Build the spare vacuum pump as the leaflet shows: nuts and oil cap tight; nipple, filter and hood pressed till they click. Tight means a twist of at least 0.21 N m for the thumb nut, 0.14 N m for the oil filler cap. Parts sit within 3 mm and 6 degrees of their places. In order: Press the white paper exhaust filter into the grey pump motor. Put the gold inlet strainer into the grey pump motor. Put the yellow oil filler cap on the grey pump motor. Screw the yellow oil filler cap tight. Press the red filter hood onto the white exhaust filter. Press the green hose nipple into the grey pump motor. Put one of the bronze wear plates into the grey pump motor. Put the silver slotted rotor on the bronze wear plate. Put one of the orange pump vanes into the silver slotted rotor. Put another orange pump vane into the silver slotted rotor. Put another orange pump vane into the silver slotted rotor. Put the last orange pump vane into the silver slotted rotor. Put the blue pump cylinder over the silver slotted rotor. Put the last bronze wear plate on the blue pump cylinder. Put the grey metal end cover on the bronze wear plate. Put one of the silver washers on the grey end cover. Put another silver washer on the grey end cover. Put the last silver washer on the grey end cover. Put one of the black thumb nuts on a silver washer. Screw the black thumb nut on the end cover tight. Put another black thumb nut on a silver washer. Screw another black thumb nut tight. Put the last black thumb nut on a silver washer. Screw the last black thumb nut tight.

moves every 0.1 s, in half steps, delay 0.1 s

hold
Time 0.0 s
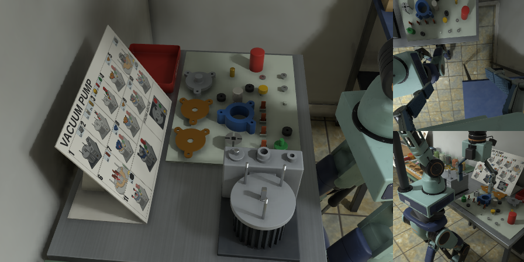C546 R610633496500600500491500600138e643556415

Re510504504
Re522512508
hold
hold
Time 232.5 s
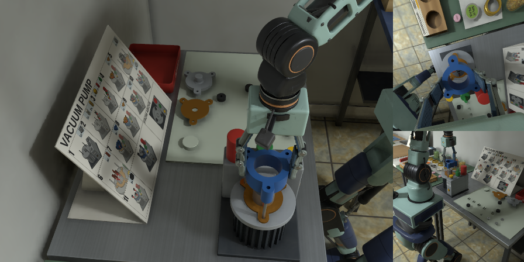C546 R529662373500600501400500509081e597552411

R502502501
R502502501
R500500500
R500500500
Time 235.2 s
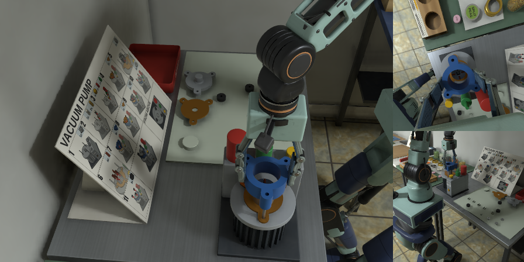C546 R530667373500600497401500510081e596552412

hold
R500494500499500502500
hold
hold
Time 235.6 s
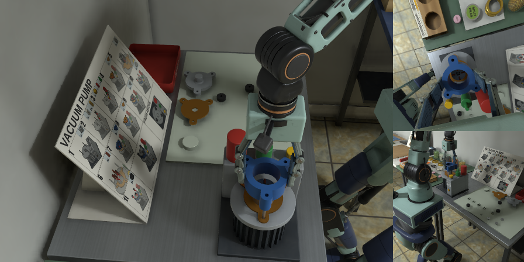C546 R529667373500600496400500510081e596552412

R500496500
R502498501
R502502501
R502502501
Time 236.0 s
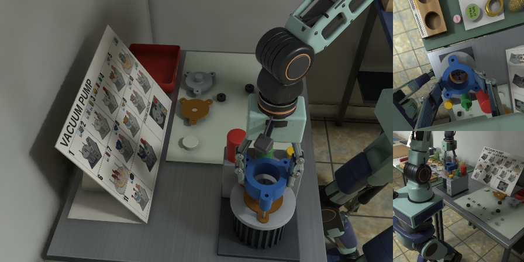C546 R530668373500600496401500510081e596552412

R502502501
R500502500
R500504500
R500502500
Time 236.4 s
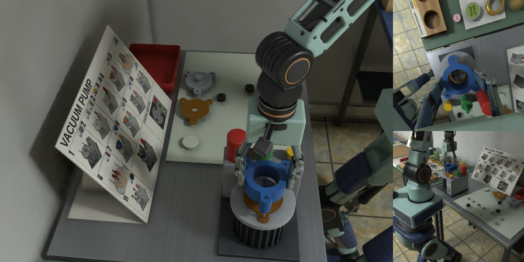C546 R529670373500600496401500510081e595553412

R501502498
R501502498
R500502500
R500502500
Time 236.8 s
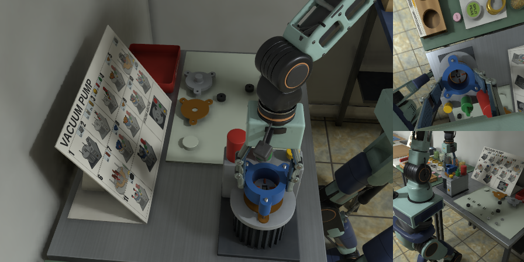C546 R530672373500600496400500510081e594553412

R500504500
R500504500
R501504498
R501502498
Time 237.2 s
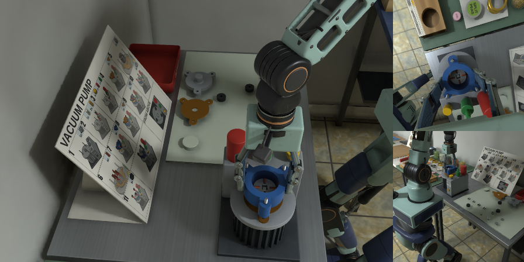C546 R530674373500600496401500510081e593554411

R500502500
R500502500
R500504500
R500504500
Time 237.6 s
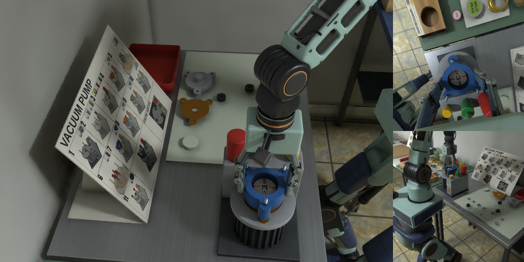C546 R530676373500600496400500510081e592554411

R500504500
R501502498
R501502498
R500502500
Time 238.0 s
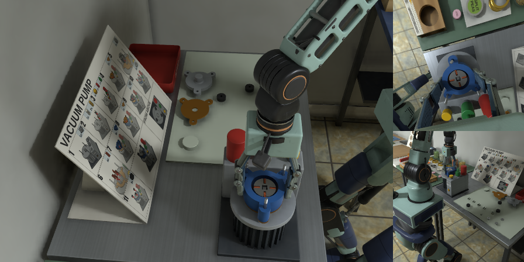C546 R530678373500600496400500510081e590555411

R500504500
R500494500
hold
hold
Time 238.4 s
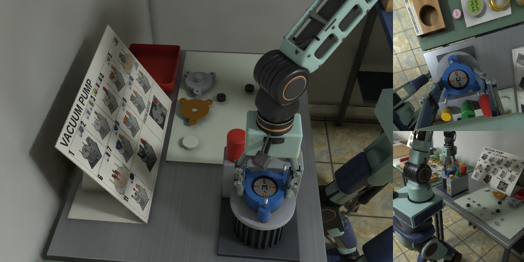C546 R530678373500600496400500510081e591555411

hold
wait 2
R501500498500500500514
R501500498500500500511
hold
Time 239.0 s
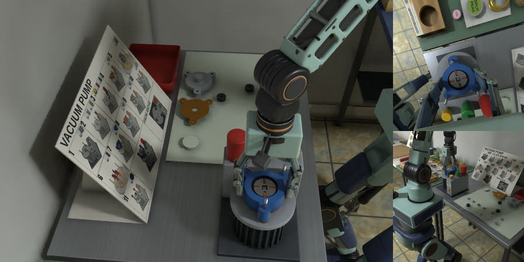C546 R530678373500600496400500510093e590555411

hold
hold
hold
R502494501503500500500
R500486500508500499500
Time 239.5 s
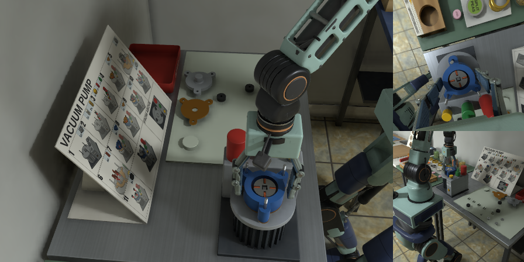C546 R530677373500600497400500510093e591555411

R500472500
R500462500
R502448501
R502438501
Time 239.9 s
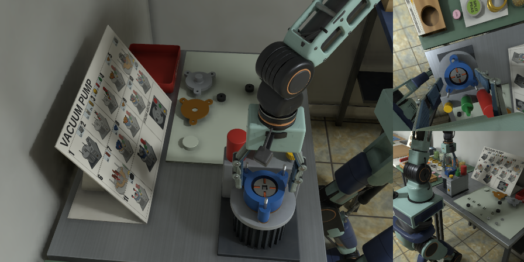C546 R530669373500600500401500510093e595553411

R498428509
R491426519501498498500
R480446544
R472474566
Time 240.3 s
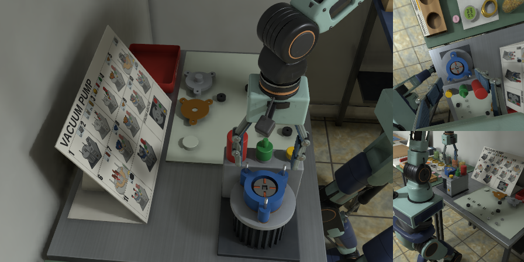C546 R528655378500600500400500509093e601551413

R466494579
R464502583500500500500
R466508582
R467508583
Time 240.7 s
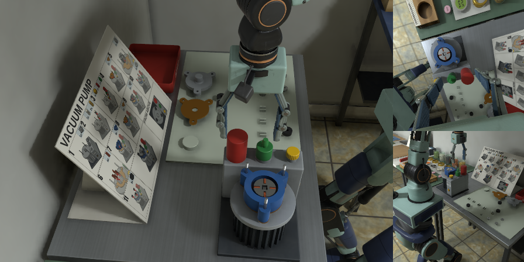C546 R520655395500600500400500509093e599551417

R467508583
R467508586
R467506583
R466506582
